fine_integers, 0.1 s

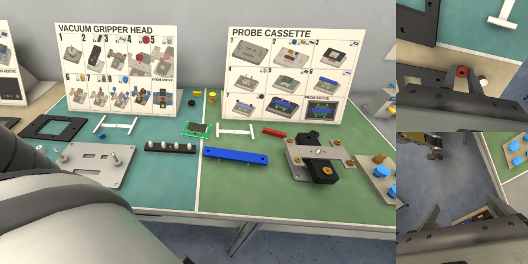R 351 -370 206, 0 0 -100, 97 24 0, 110. L -14 764 17, 0 0 -100, -85 -53 0, 27. Base. Head 36 46. Camera 105 48 427, 56 41 -72, 59 -80 0
35052,-36958,20629,-19411,-24675,-68,11000,-1427,76416,1728,-27492,15196,28,2690,0,0,0,6352,8005

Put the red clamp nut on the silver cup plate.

35052,-36959,20629,-19411,-24676,-67,11000,-1367,76335,2728,-27502,15191,40,26,-1,-1,1,6330,8002
